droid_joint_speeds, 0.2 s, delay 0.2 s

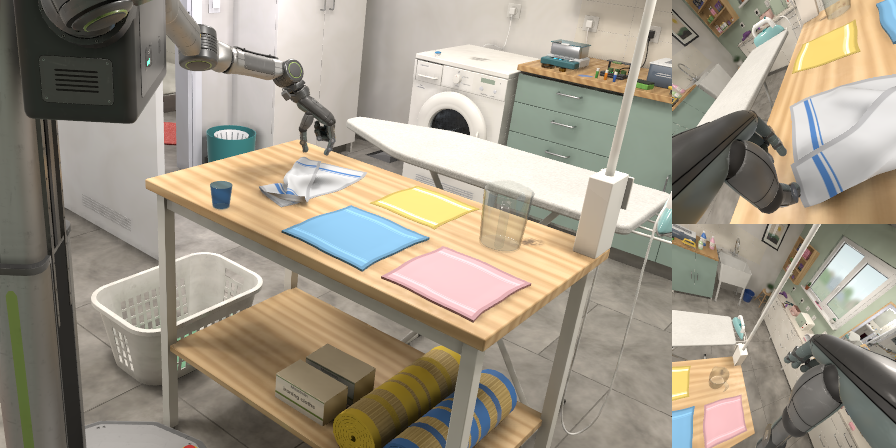R joints 118 4 40 12 -116 29, 707 69 1697, 0 0 -100, 100 0 0, 114, tips 18 -13 147, 25 124 148, 5 125 149, -15 125 145, -33 123 122. L joints 8 58 48 88 -52 -54, 503 790 903, -5 0 -100, -99 14 5, 29, tips 18 -23 148, 18 -88 149, 8 -52 89, -12 -48 79, -26 -47 71. Torso joints 928. Camera 369 -1371 1618, 9 91 -41, 100 -7 7

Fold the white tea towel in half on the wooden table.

[0.00, 0.00, 0.00, 0.00, 0.00, 0.00, 0.00, 0.000, 0.000, 0.000, 0.000, 0.000, 0.000, 0.000, 0.000, 0.000, 0.000, 0.000, 0.000, 0.000, 0.000, 0.000, 0.07, -0.07, -0.17, 0.02, 0.02, -0.16, 0.74, 0.000, 0.000, 0.000, 0.000, 0.000, 0.000, 0.000, 0.000, 0.000, 0.000, 0.000, 0.000, 0.000, 0.000, 0.000, 0.000]
